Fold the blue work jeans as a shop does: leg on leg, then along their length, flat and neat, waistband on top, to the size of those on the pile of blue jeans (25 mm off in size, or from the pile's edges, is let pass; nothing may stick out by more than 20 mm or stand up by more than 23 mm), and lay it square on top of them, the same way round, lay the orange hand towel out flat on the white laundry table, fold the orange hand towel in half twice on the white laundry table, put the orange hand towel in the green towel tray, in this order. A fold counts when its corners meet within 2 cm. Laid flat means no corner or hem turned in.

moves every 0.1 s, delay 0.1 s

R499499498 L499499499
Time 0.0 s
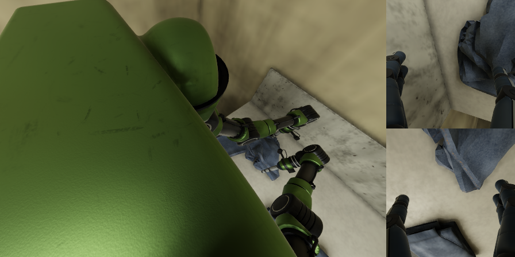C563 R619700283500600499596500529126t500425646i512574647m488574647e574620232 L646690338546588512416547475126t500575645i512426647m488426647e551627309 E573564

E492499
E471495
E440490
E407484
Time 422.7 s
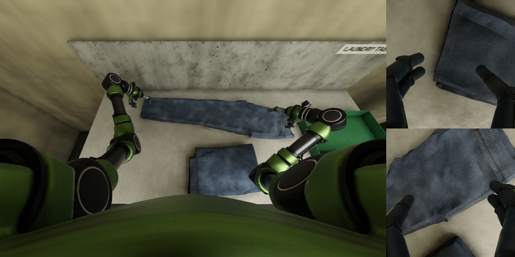C563 R619652345500593537576524440115t500433646i512565647m488565647e574647265 L410674387500599512598498521076t500547646i512454646m488454647e422635298 E500563

L504502490499476498500t500502500i500499500m500499500
L504502490500476498500t500502500i500499500m500499500
L504502491500476498500t500501500i500501500m500501500
L503502490500475498500m500502500
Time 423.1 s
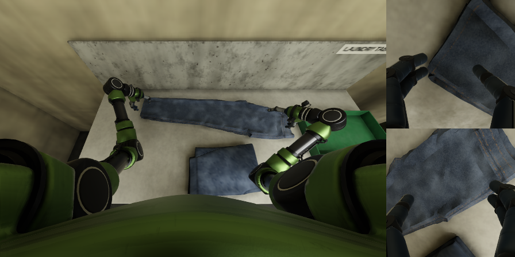C563 R619652346500593537576524440115t500433646i512565647m488565647e574647265 L411675384499599510588496547071t500544646i512456647m488457647e425639291 E500563

L503502490499475498500
L503501490499475498500
L503501490499476498500
L503501490499476498500
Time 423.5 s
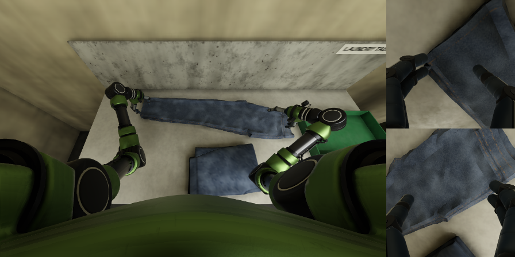C563 R619652346500593537576524440115t500433646i512565647m488565647e574647265 L413676381499600509572495570068t500543645i512458647m488458647e427643286 E500563

L503501490499476498500t500498500i500501500m500501500
L503501490499476498500t500491500i500506500m500506500
L503501491499476498500t500498500i500502500m500502500
L503502492499475498500t500491499i500508499m500508499
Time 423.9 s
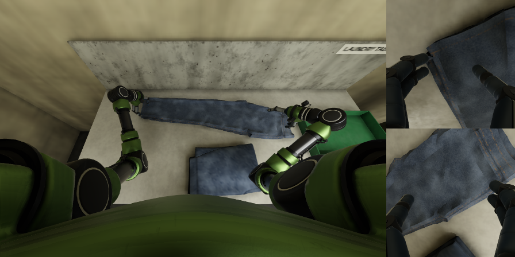C563 R619652346500593537576524440115t500433646i512565647m488565647e574647265 L414676378499600507550494586064t500541645i512460647m488459647e430645280 E500563

L503506493499477498500t500497500i500503500m500503500
L504513492499481499500t500496500i500505500m500505500
L504518492499486499500t500494500i500505500m500505500
L503520493499490500500t500499500i500502500m500502500
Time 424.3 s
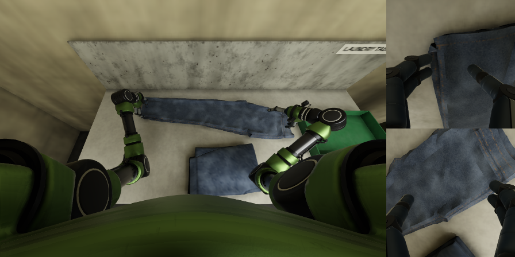C563 R618652346500593537576524440115t500433646i512565647m488565647e574647265 L415678375499600505526495596053t500535645i512465646m488465646e432647276 E500563

L502517495499493500500
hold
hold
hold
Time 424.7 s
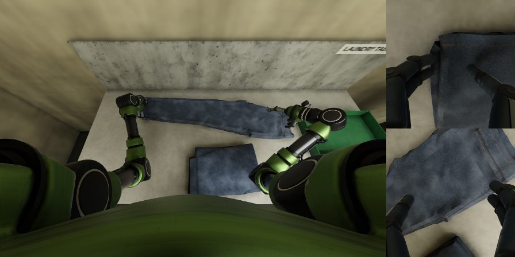C563 R618652346500593537576524440115t500433646i512565647m488565647e574647265 L416684374499600504517496599049t500533645i512468646m488467646e434648274 E500563

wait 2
L500500499
L500501499
L500502499
hold
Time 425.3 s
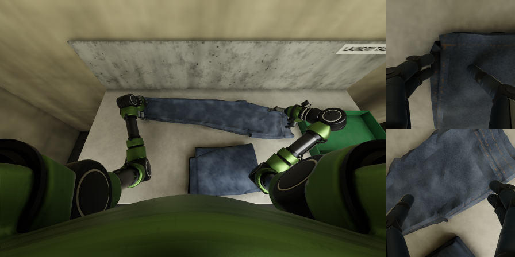C563 R618652346500593537576524440115t500433646i512565647m488565647e574647265 L417684374499600504516496599049t500533645i512467646m488467646e434648273 E500563

L500502499
L499502499
L499502499
L499502499
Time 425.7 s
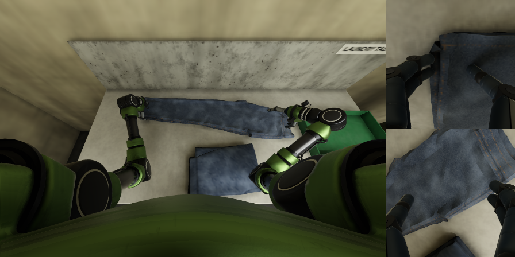C563 R618652346500593537576524440115t500433646i512565647m488565647e574647265 L417685374499600504516496599049t500533645i512467646m488467646e434648273 E500563

hold
L500502499
L500502499
L500502499
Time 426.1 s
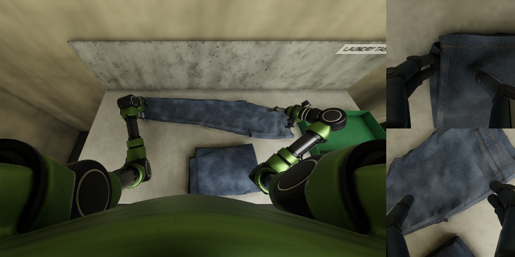C563 R618652346500593537576524440115t500433646i512565647m488565647e574647265 L417686374499600504516496599049t500533645i512467646m488467646e434648273 E500563

L500502500
L500502500
L499502499t500498500i500502500m500502500
L499502497t500490498i500507499m500507499
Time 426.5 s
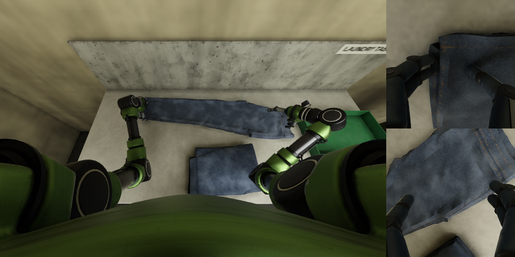C563 R618652346500593537576524440115t500433646i512565647m488565647e574647265 L417687374499600504516496599049t500533645i512467646m488467646e434648273 E500563

L499502495t500482495i500514497m500514497
L499501493t500475492i500520495m500520495
L498501493t500478492i500519495m500518495
L498500493t500484495i500514497m500514497
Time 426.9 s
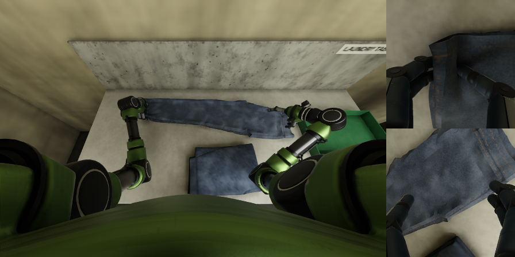C563 R618652346500593537576524440115t500433646i512565647m488565647e574647265 L417687372499600504516496599015t500514640i512482643m488482643e434648272 E500563

L498500495t500493499i500508499m500508499
L499501496t500499502i500502501m500502501
L499502498t500501503i500501502m500500502
Lt500503503i500499502m500499502
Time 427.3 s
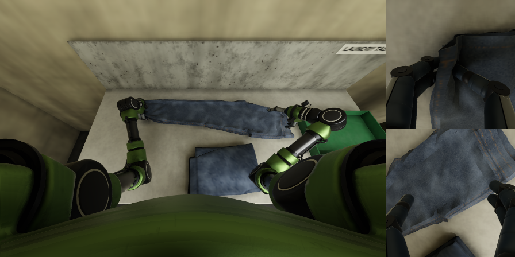C563 R618652346500593537576524440115t500433646i512565647m488565647e574647265 L416687371499600504516496599006t500510640i512487644m488488643e434649271 E500563

L499502499t500503503i500499501m500498502
Lt500504503
Li500499501
Lt500504502
Lt500504502m500499500
hold
Lt500505502
L499500498
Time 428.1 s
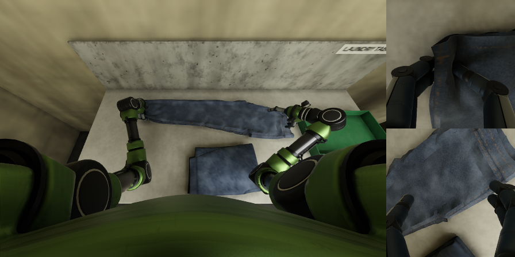C562 R618652346500593537576524440115t500433646i512565647m488565647e574647265 L416687372499600505516496599011t500512643i512484646m488484646e434649271 E500563

L499496496499500499500i500499500m500499500
L498494490t500507502i500497500m500497501
L497492484499501499500t500506502i500496500m500496501
L496490480500503500500t500514501i500487500m500487500
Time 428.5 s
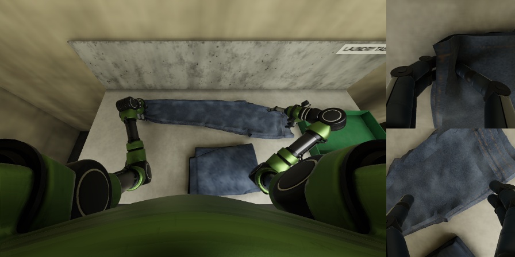C563 R618652346500593537576524440115t500433646i512565647m488565647e574647265 L416686370500600504516496599018t500517645i512483646m488483646e434649270 E500563

L495488480501506500500t500505500i500495500m500495500
L495486488502512501500t500511500i500489500m500490500
L495485497502517501500t500504500i500497500m500497500
L494483505503521501500t500511500i500489500m500489500
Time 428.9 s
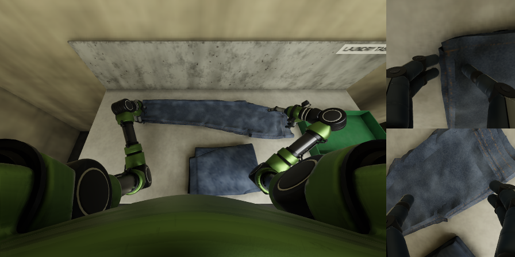C562 R618652346500593537576524440115t500433646i512565647m488565647e574647265 L414682365500600505525495597037t500528645i512473647m488474646e434650266 E500563

L494483508503522501500t500503500i500496500m500496500
L494483509504523501500t500510500i500489500m500489500
L494483509504523501500t500508500i500491500m500491500
L495487509503523501500
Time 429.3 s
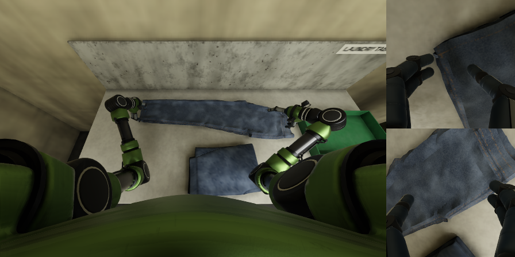C563 R618652346500593537576524440115t500433646i512565647m488565647e574647265 L412677367500600509548492588054t500536645i512465647m488465647e432649270 E500563

L495491510502523502500t500503500i500497500m500497500
L495496511501523502500t500504500i500496500m500496500
L496498512501523502500
L497499512501523502500
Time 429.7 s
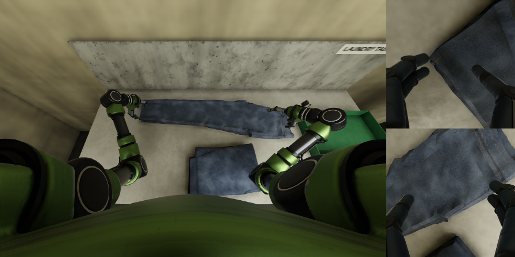C563 R619652346500593537576524440115t500433646i512565647m488565647e574647265 L411674371500599511569492572066t500542645i512459647m488459647e429647276 E500563

L498500512501523502500
L497499512501524502500
L497500512501524502500t500504500i500496500m500496500
L496500512501523502500t500505500i500495500m500495500
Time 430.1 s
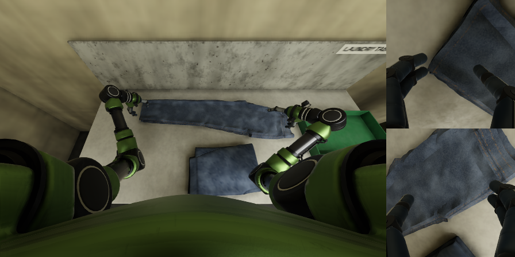C563 R619652346500593537576524440115t500433646i512565647m488565647e574647265 L410674375501599512586493551070t500544645i512457647m488457647e426644283 E500563

L496500513501523503500
L496500513501523503500
L496500513501523503500
L497499513501523502500
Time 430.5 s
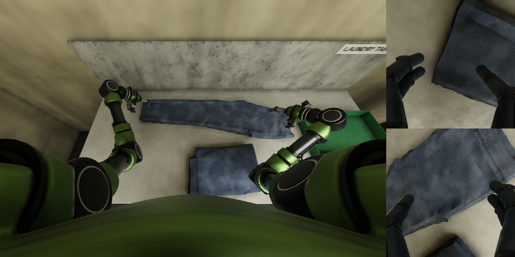C563 R619652346500593537576524440115t500433646i512565647m488565647e574647265 L408675380501599513596496527079t500548645i512453647m488453647e423640290 E500563

L497499513501523502500
L498499511501521502500
L498500509501518502500
L499500507501514502500
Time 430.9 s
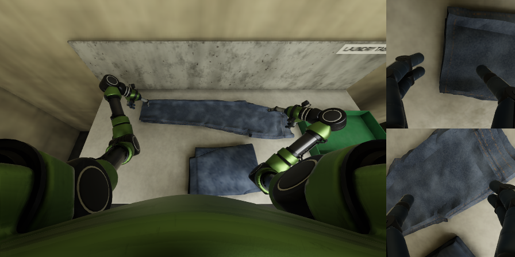C563 R619652346500593537576524440115t500433646i512565647m488565647e574647265 L407675384502599513600498502079t500549645i512452647m488453647e421635297 E500563

L499499506501510501500
L500499503500506501500
L500499501500503500500
hold
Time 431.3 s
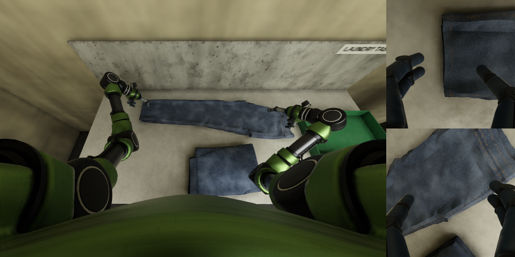C563 R619652346500593537576524440115t500433646i512565647m488565647e574647265 L407675386502599514600499491079t500549645i512452647m488453647e420632301 E500563

hold
hold
L499502498
L498505498499499500500
L497509497498498500500
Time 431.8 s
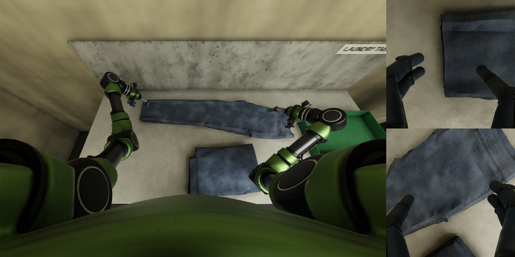C563 R619652346500593537576524440115t500433646i512565647m488565647e574647265 L407675386502599514600499490079t500549645i512452647m488453647e420632301 E500563

L496512496497497501500
L494515496496496501500
L494518495495496501500
L494518496496496500500
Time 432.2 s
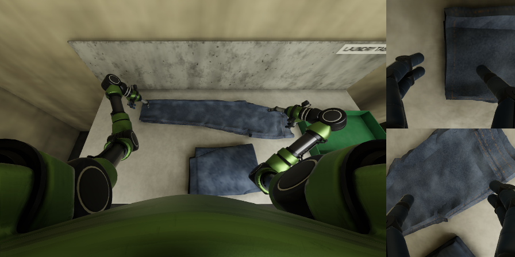C563 R619652346500593537576524440115t500433646i512565647m488565647e574647265 L406680385501599510600500494079t500549645i512452647m488453647e420632301 E500563

L495517495496496500500
L496513496497497500500
L498510496
L499506497499499500500
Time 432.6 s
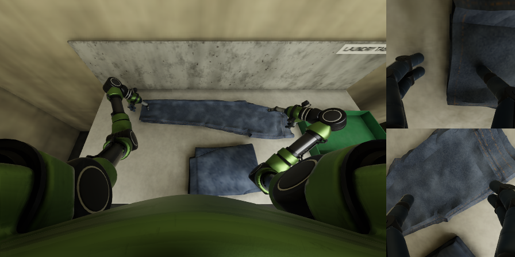C563 R619652346500593537576524440115t500433646i512565647m488565647e574647265 L404685384501600506600499498079t500549645i512452647m488453647e419631302 E500563

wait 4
L500500499
L500501499t500501500
hold
L500501499
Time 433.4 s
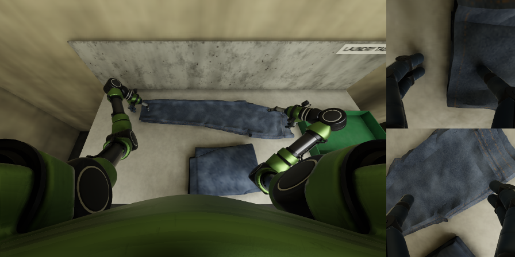C563 R619652346500593537576524440115t500433646i512565647m488565647e574647265 L404686384501600505600499499080t500549645i512452647m488453647e419631302 E500563

L500501499
hold
L500501499
Lt500496500i500504500m500504500
L503501499t500495500i500505500m500505500
L506501499t500491500i500509500m500509500
L509501499t500498500i500501500m500501500
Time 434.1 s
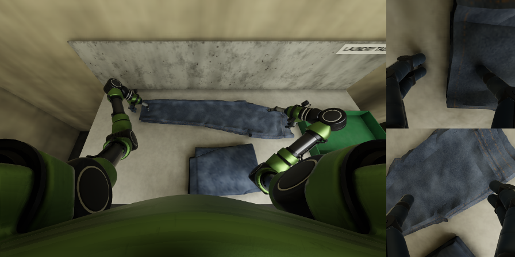C563 R619652346500593537576524440115t500433646i512565647m488565647e574647265 L404687384501600505600499498074t500547645i512456647m488456647e419631302 E500563

L510501499t500493500i500504500m500504500
L510501499t500494500i500506500m500506500
L510501499t500488500i500512500m500512500
L510501499t500488501i500512500m500512500
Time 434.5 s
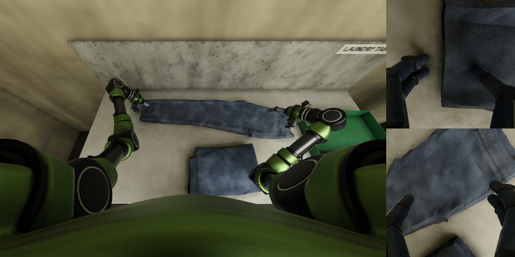C563 R619652346500593537576524440115t500433646i512565647m488565647e574647265 L408687384501600505600499498060t500538645i512462647m488462647e420632301 E500563

L511501499t500489501i500512500m500512500
L510501499t500489501i500512500m500512500
L510502499t500495500i500505500m500505500
L510502499t500495500i500505500m500505500
